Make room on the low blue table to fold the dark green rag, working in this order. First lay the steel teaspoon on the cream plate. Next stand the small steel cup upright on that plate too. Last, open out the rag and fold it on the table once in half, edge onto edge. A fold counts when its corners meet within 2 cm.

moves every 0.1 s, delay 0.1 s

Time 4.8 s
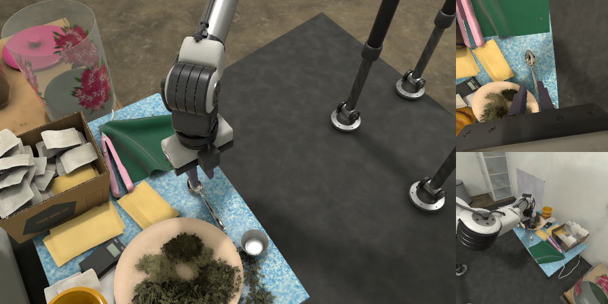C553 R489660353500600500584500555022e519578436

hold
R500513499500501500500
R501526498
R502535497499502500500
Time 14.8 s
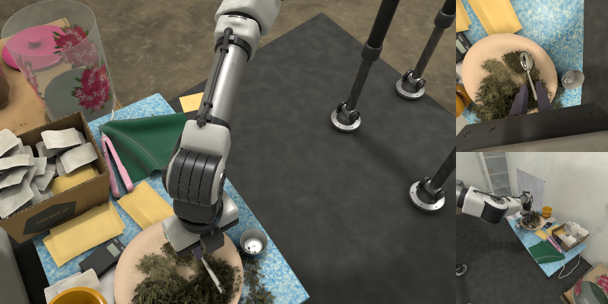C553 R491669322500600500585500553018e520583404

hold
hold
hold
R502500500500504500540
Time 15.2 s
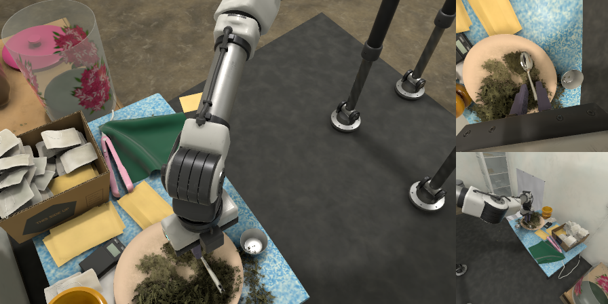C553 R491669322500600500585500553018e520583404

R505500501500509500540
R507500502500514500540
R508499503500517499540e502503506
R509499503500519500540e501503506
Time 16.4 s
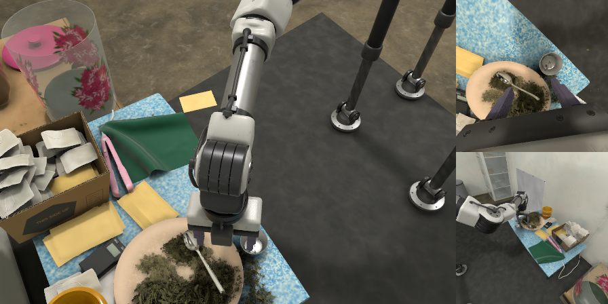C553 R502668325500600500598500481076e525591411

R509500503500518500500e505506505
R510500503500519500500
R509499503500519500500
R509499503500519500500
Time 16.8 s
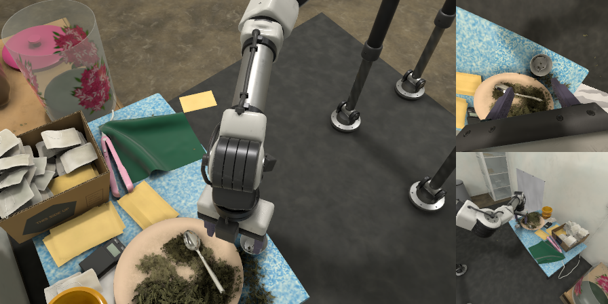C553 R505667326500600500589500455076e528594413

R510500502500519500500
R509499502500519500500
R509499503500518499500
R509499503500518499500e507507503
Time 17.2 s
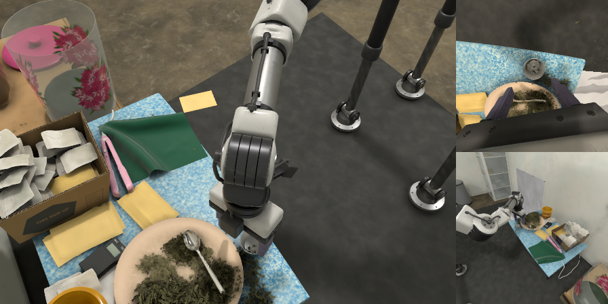C553 R509667327500600500574500433076e532598415

R508501503500519500500
R507501502500517500500
R506503502500514500500
R504510501501509500500
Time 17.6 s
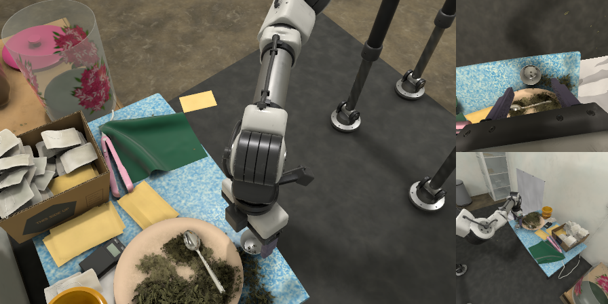C553 R512667328500600500555500417076e536602416

R504517501
R502514501500500500500
hold
hold
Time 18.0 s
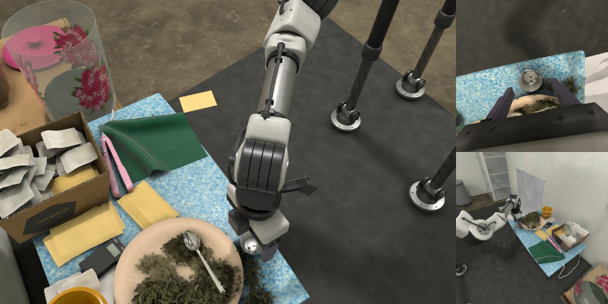C553 R513672329500600500553500415076e538603415

hold
hold
hold
hold
hold
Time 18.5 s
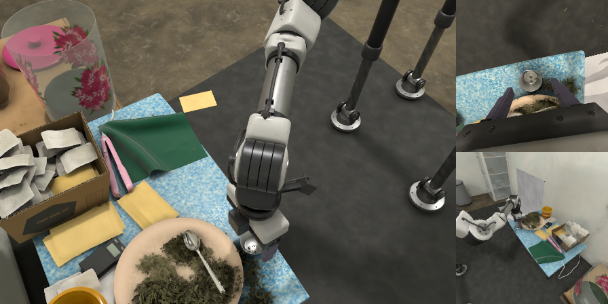C553 R513672329500600500553500415076e538603415

hold
R501507501
R502513503
R503516504
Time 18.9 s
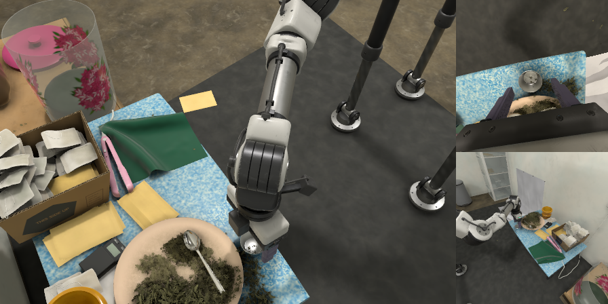C553 R514675329501600500553500415076e539604415

R503513503
R502508501e501500502
hold
hold
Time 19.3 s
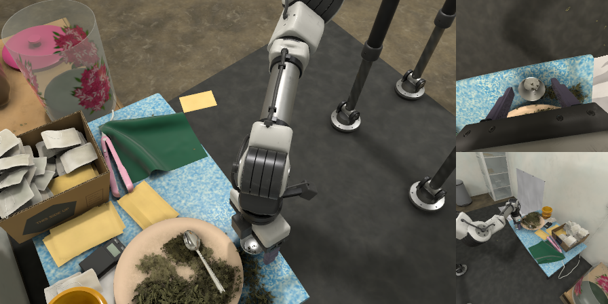C553 R515679330500600500553500415076e540605416

R500500500500500500460
R500500500500500500460
R500500500500500500460
R500500500500500500460
R500500500500500500460
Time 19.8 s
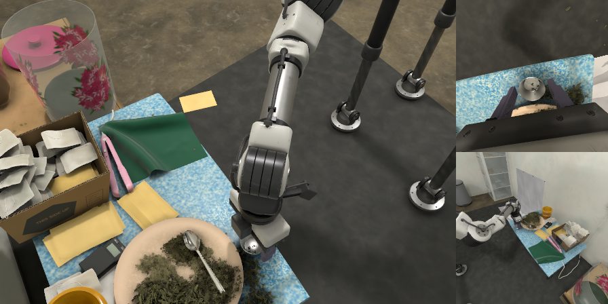C553 R515679330500600500553500415051e540605416

R500500500500500500490
R500498500500500500490
R500488500500500500490
R500478500
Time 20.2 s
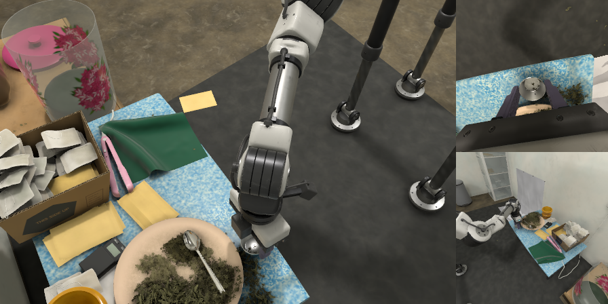C553 R515678330500600500553500415050e539604416

R500475500
R499478501
R499487500
R500496500
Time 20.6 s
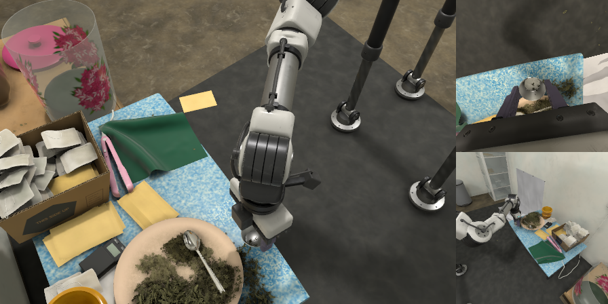C553 R514668330500600500553500415050e538603417

hold
R501500500
hold
hold
hold
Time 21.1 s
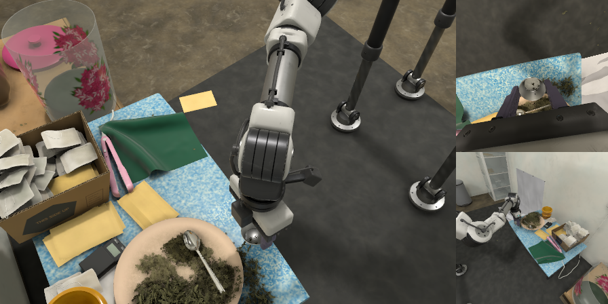C553 R515668330500600500553500415050e538603417

hold
hold
hold
R487500495
R474499490e485487486
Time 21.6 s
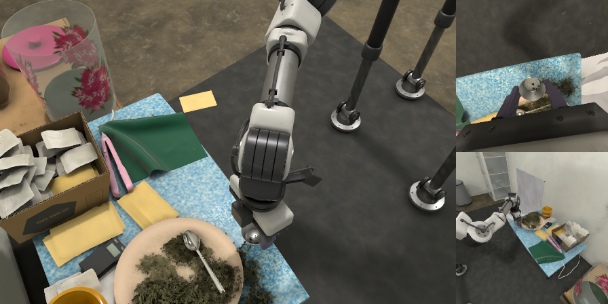C553 R513668329500600500553500415050e537603416

R460499485e479481478
R453498482499500501500e478478472
R449498480
R451499480
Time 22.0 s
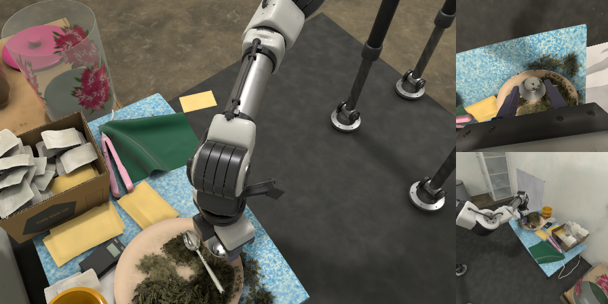C553 R495668323500600500553500415050e529594405

R460504484
R472510489
R484516495
R494519498
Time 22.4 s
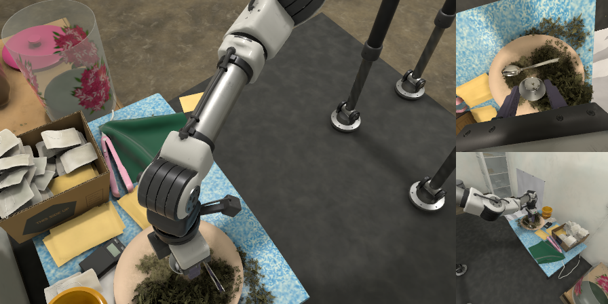C553 R482672318500600500553500415050e526587392

R499514500
hold
hold
hold
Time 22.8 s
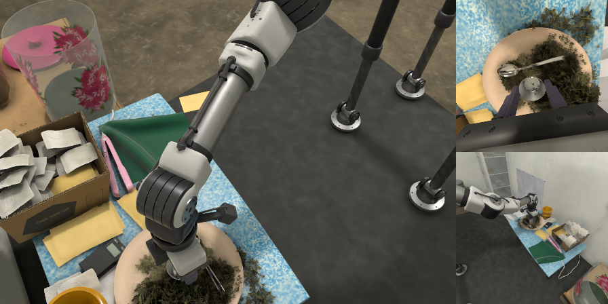C553 R482675318500600500553500415050e527588391

hold
hold
R500502500
R500504500
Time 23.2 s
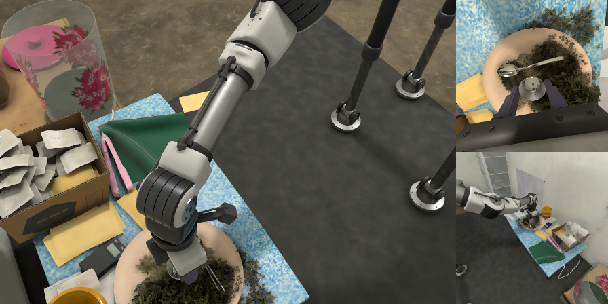C553 R482675318500600500553500415050e527588391

R500505500
R500505500
R500506500
R500507500
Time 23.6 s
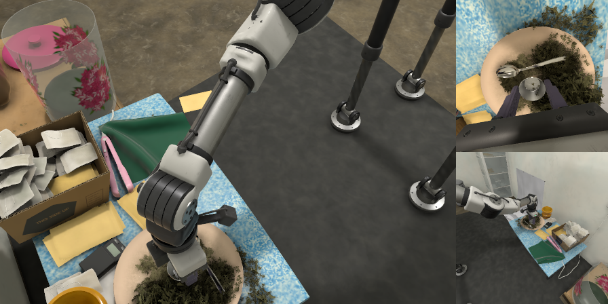C553 R482677318500600499553500415050e528588389

R500500500
R501500501
hold
hold
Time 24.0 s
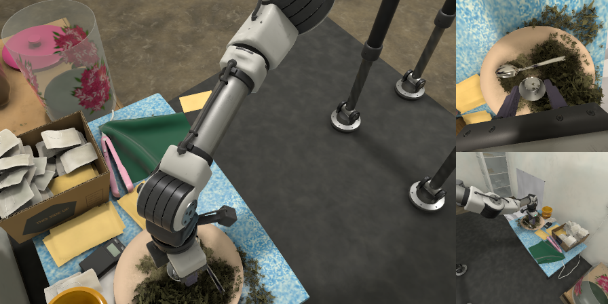C553 R482677318500600500553500415050e528588390

hold
hold
R500501500500500500516
hold
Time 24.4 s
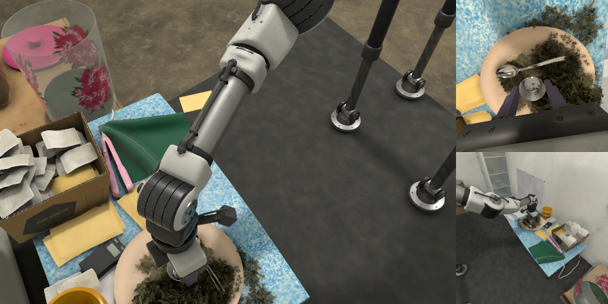C553 R482677318500600500553500415050e528588390

hold
hold
hold
R500499500
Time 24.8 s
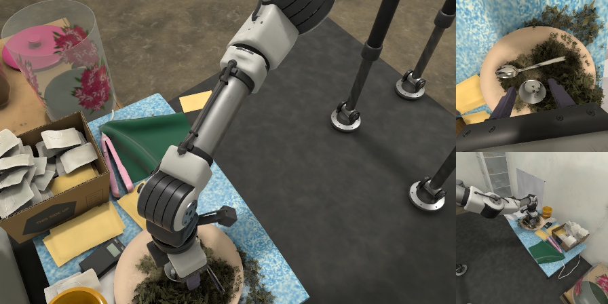C553 R482677318500600500553500415066e528588389

R500497500
R500486500
R500476500
R500473500
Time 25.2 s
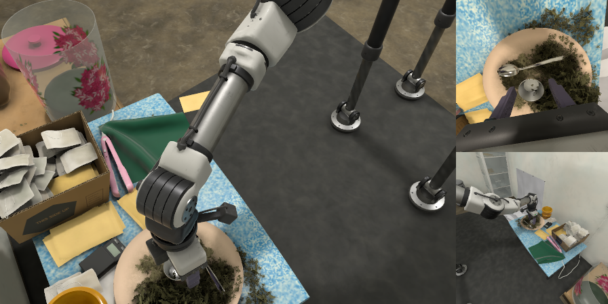C553 R482672317500600499553500415066e527588392

R500478501
R500487501
hold
hold
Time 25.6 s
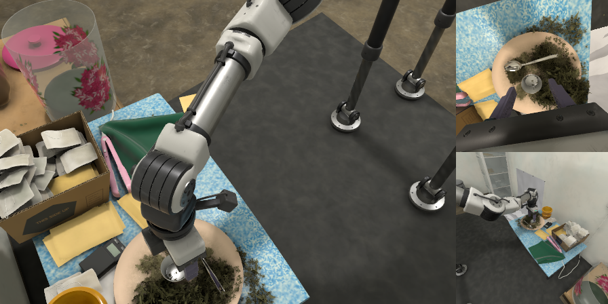C553 R482666318500600500553500415066e525588395

hold
hold
hold
hold
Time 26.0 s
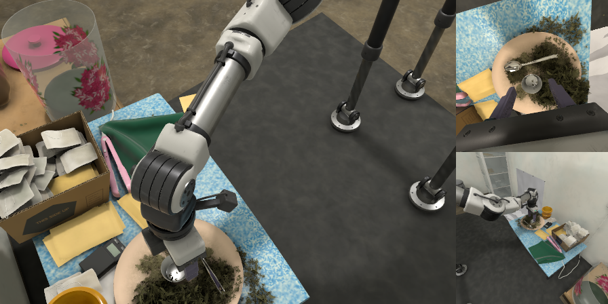C553 R482666318500600500553500415066e525587395

hold
hold
hold
hold
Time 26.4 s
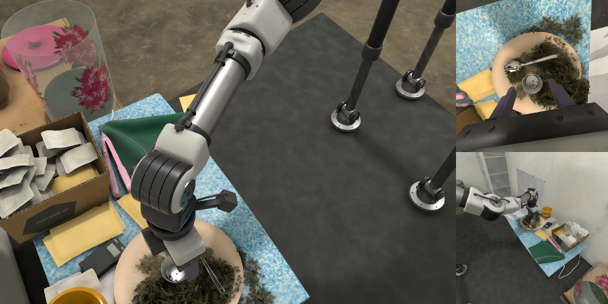C553 R482666318500600500553500415066e526587395

hold
hold
hold
hold
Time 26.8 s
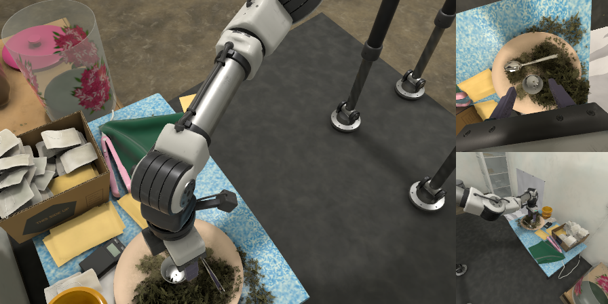C553 R482666318500600500553500415066e526587395

hold
hold
hold
hold
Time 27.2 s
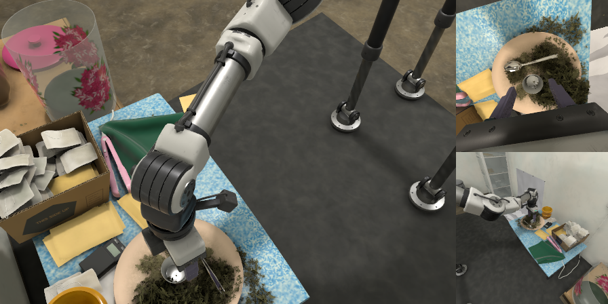C553 R482666318500600500553500415066e526587395

hold
hold
hold
hold
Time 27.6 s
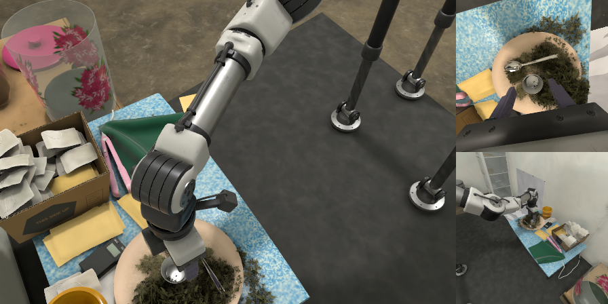C553 R482666318500600500553500415066e526587395

hold
hold
hold
hold
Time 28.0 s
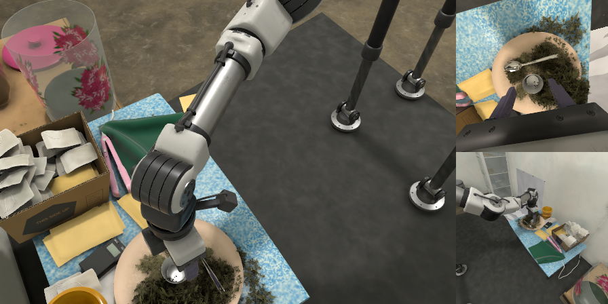C553 R482666318500600500553500415066e526587395

hold
hold
hold
hold
